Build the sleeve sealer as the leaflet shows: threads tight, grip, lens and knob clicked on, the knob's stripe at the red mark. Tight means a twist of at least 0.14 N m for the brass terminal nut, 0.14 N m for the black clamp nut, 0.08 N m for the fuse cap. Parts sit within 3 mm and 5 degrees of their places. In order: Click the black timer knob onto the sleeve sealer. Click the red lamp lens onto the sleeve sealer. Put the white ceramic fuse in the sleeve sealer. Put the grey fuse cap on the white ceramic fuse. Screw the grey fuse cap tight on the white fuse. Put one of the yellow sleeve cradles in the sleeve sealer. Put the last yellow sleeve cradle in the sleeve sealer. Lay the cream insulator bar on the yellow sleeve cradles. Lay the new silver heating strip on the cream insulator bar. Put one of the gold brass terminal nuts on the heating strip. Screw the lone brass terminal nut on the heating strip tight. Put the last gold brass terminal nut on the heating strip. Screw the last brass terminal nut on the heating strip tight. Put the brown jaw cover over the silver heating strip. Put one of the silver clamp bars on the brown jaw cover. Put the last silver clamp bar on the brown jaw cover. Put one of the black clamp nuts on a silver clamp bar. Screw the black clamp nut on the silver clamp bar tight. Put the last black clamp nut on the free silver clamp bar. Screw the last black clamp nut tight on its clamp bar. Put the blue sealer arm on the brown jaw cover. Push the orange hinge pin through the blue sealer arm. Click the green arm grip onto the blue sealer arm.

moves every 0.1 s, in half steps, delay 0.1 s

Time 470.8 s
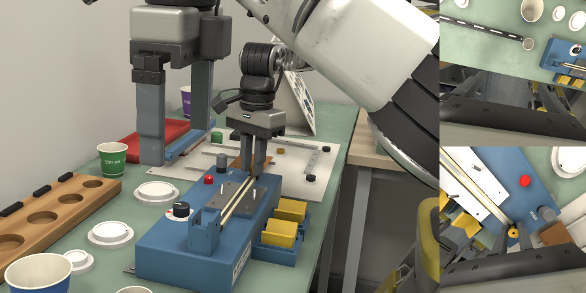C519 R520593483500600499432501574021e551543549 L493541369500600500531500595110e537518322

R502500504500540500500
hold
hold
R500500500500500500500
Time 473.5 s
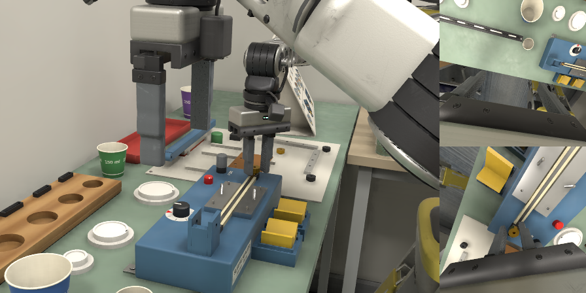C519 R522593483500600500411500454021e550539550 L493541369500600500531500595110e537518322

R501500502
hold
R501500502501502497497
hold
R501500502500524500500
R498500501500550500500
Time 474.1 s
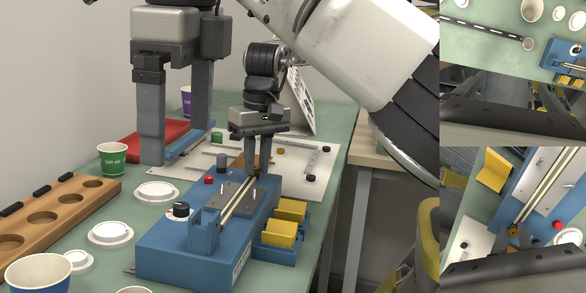C519 R522593483500600500410500456021e550539550 L493541369500600500531500595110e537518322

R498500501502552499500
R499500503502538499500
R501500502500528500500
R501500502500526500500
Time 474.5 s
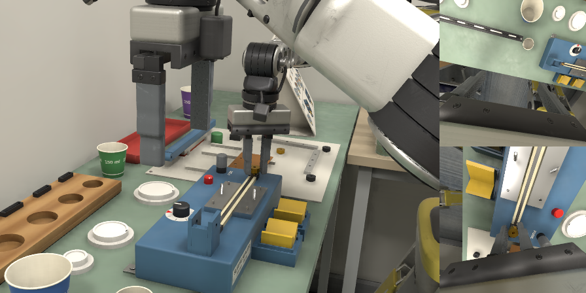C519 R522593483500600500401500484021e550540549 L493541369500600500531500595110e537518322

R501500502500524500500
R501500502502524499500
R501500502502524499500
R499500503500526500500
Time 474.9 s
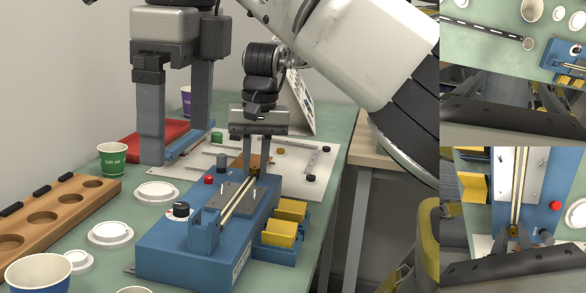C519 R521593483500600500400500502021e550541549 L493541369500600500531500595110e537518322

R499500503500526500500
R499500503502524499500
R499500503502524499500
R499500503500526500500
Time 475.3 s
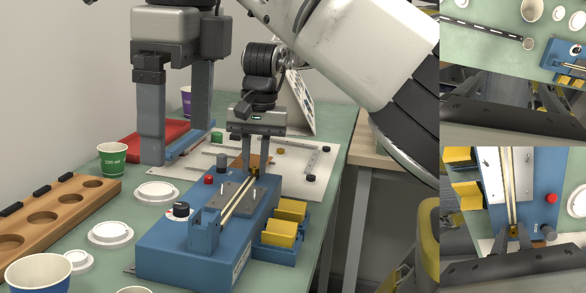C519 R521593483500600500402500519021e550541549 L493541369500600500531500595110e537518322

R499500503500540500500
R497500504500558500500
R497500504500570500500e500500500
R497500504500572500500
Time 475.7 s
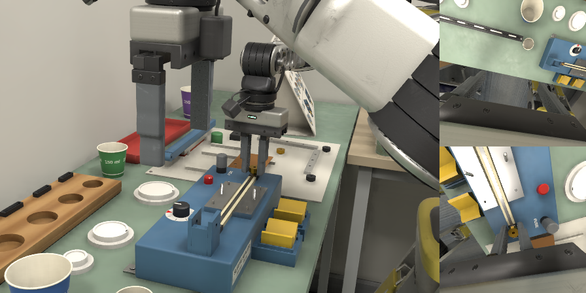C519 R521593483500600500412500547021e551543549 L493541369500600500531500595110e537518322

R498500505502572499500
R500500504500570500500
R500500504500550500500
hold
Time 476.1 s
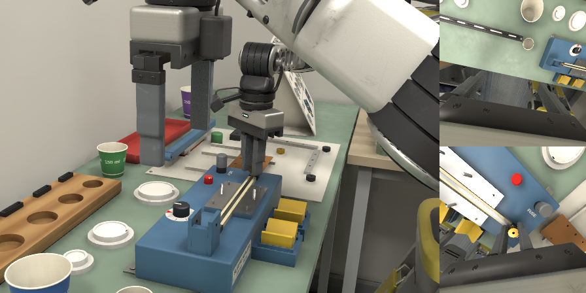C519 R520593484500600499446500584021e551543549 L493541369500600500531500595110e537518322

hold
R503500501501500497508
hold
hold
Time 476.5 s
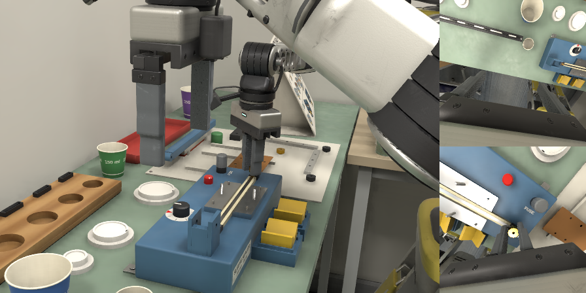C519 R520593484500600499455500589023e551544549 L493541369500600500531500595110e537518322

hold
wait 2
R500500500500498500500
R502500499500466500500
R503500496500424500500
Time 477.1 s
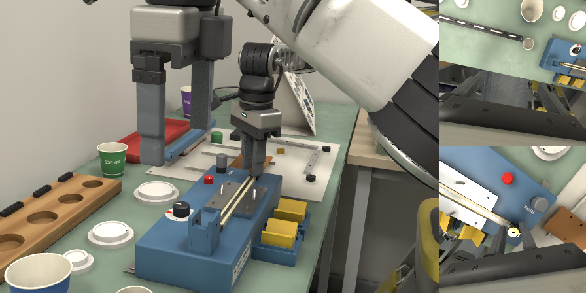C519 R520593484501600500454501589029e551544549 L493541369500600500531500595110e537518322

R503500496498398501500
R503500496498392501500
R505500497500394500500
R506500499500394500500
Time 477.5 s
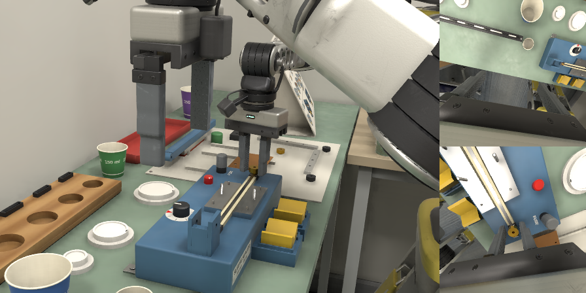C519 R521593483501600500409501542029e550542549 L493541369500600500531500595110e537518322

R506500499500392500500
R505500502500396500500
R504500500500428500500
R501500502500470500500
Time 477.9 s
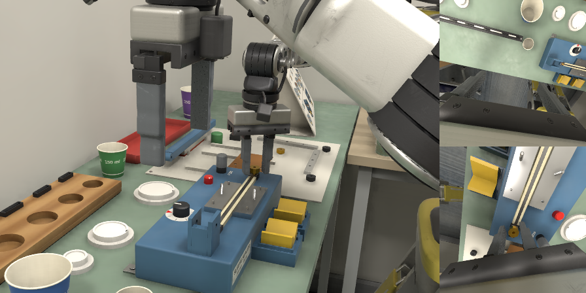C519 R522593483501600500406501467029e550540549 L493541369500600500531500595110e537518322

hold
hold
R500500500500500500490
hold
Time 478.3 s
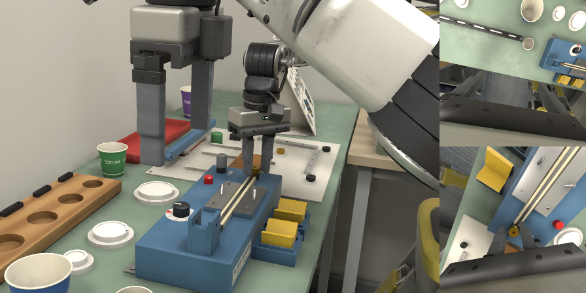C519 R522593483500600500411501454029e550539550 L493541369500600500531500595110e537518322

hold
hold
R502500499500502500497
hold
hold
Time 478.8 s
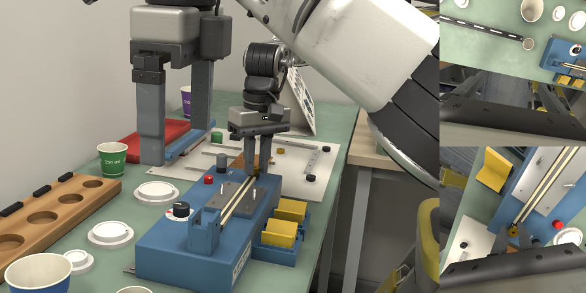C519 R522593483500600500411500455021e550539550 L493541369500600500531500595110e537518322

R500500500500522500500
R497500499500550500500
R497500499500552500500
R497500499500538500500
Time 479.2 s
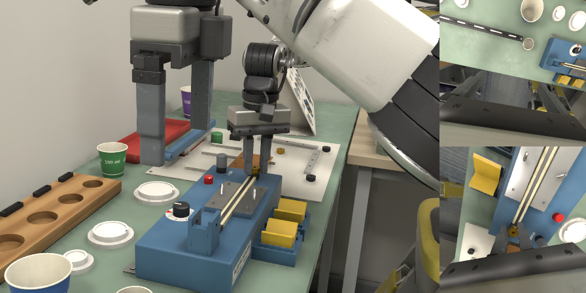C519 R522593483500600500402500479021e550540549 L493541369500600500531500595110e537518322

R500500500500528500500
R500500500500524500500
R500500500500522500500
R500500500500524500500e500494500
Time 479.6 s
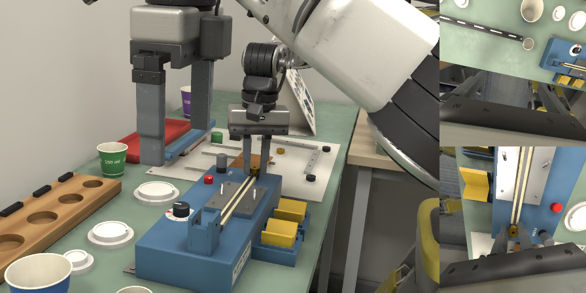C519 R522593483500600500400500496021e550541549 L493541369500600500531500595110e537518322

R498500501500540500500
R498500501500556500500
R498500501500552500500
R498500501500536500500
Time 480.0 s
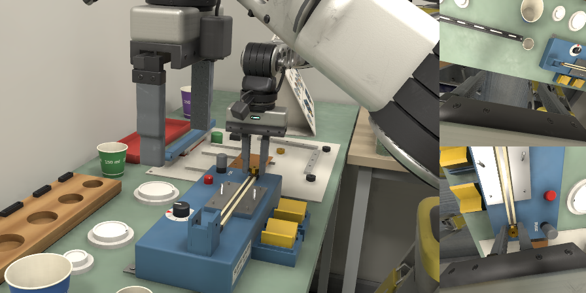C519 R521593483500600500404500528021e550541549 L493541369500600500531500595110e537518322

R498500501500526500500
R500500500500524500500
R500500500500524500500
R500500500500524500500
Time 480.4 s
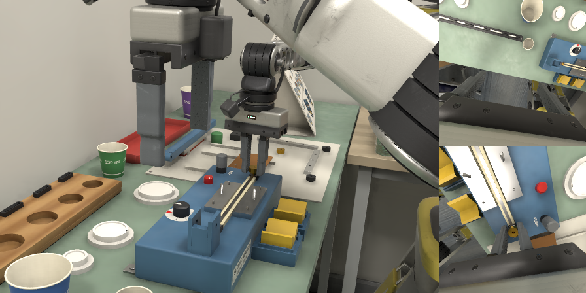C519 R521593483500600500412500547021e550542549 L493541369500600500531500595110e537518322

R498500501500538500500
R498500501500558500500
R496500502500568500500
R497500504500568500500
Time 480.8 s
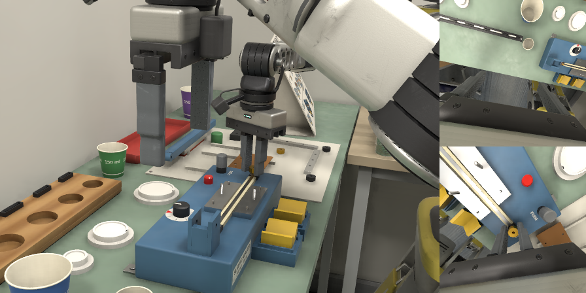C519 R520593484500600500432500573021e551543549 L493541369500600500531500595110e537518322

R499500503500548500500
hold
R500500500500504500500
hold
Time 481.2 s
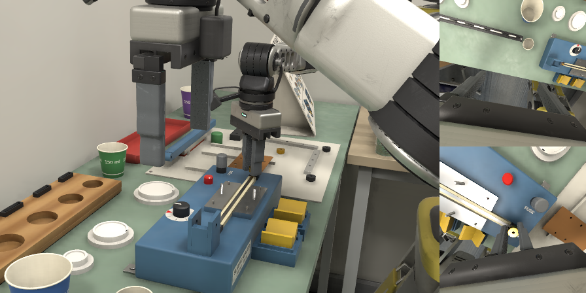C519 R520593484500600500454500589021e551544549 L493541369500600500531500595110e537518322

R500500500500500500508
hold
hold
hold
R500500500500496500500
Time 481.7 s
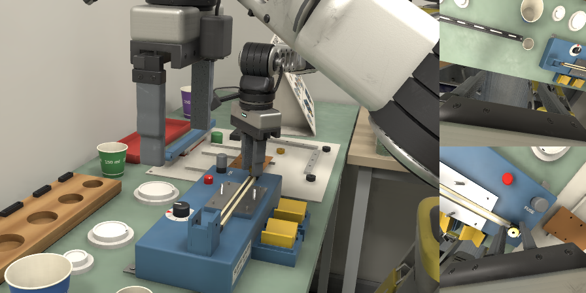C519 R520593484500600500455500589029e551544549 L493541369500600500531500595110e537518322

R502498499500464500500
R503498496500424500500
R504498495500400500500
R504500495500394500500
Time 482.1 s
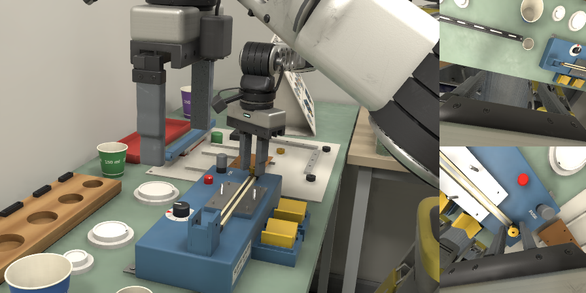C519 R521592483500600500426500567029e551543549 L493541369500600500531500595110e537518322

R505502497500394500500
R506502499500392500500
R507500501500392500500
R505500502500396500500
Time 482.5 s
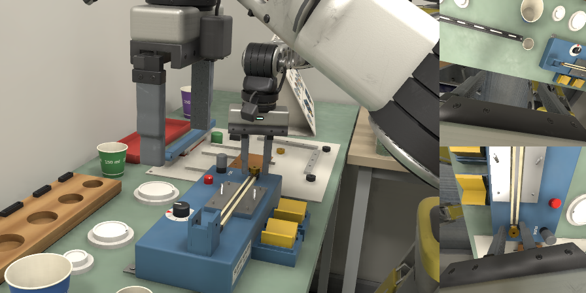C519 R522593483500600500400500495029e550541549 L493541369500600500531500595110e537518322

R503500501500428500500
hold
hold
hold
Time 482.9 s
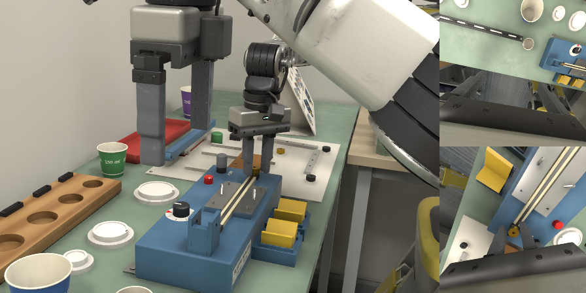C519 R522593483500600500411500455029e550539549 L493541369500600500531500595110e537518322

R500500500500500500490
hold
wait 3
R501500502500500500497
R500500500500510500500
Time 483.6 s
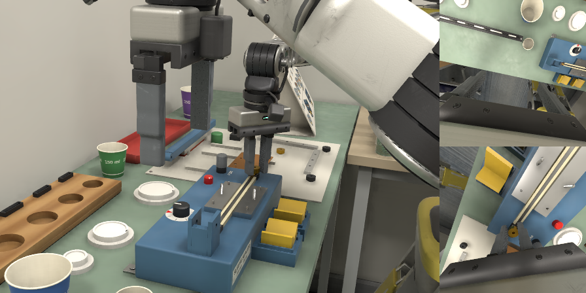C519 R522593483500600500411500455021e550539549 L493541369500600500531500595110e537518322

R500500500500538500500
R498500501500562500500
R498500501499570498500
R498500501500564500500e497500499
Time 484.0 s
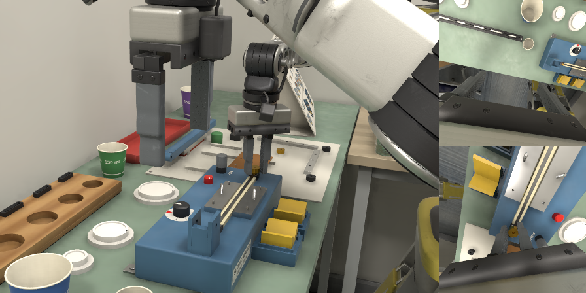C519 R522593483500600500403500477021e550540549 L493541369500600500531500595110e537518322

R499500503502548499500
R499500503502532499500
R499500503500524500500
R499500503500524500500
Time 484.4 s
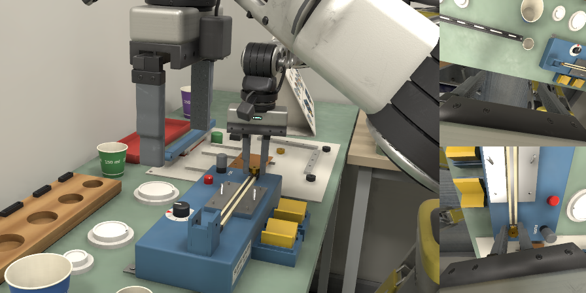C519 R521593483500600500401500513021e550540549 L493541369500600500531500595110e537519322

R499500503500524500500
R499500503502532499500
R499500503502550499500
R498500505500564500500
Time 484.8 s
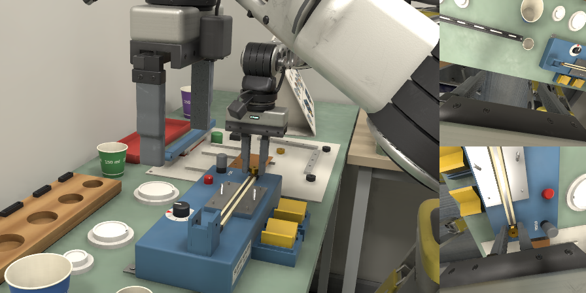C519 R521593483500600500405500532021e550541549 L493541369500600500531500595110e537519322

R498500505500570500500
R498500505500572500500
R498500505502572499500
R500500504502562499500
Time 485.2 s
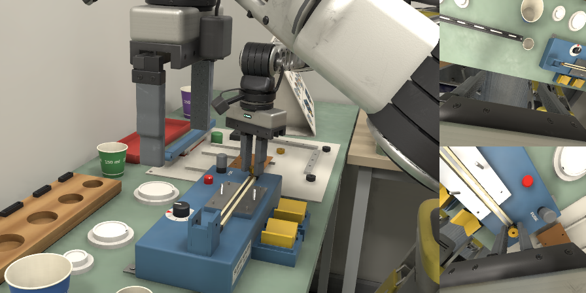C519 R520593483500600499431501573021e551543549 L493541369500600500531500595110e537519322

R499500503500534500500
R501500502
hold
hold
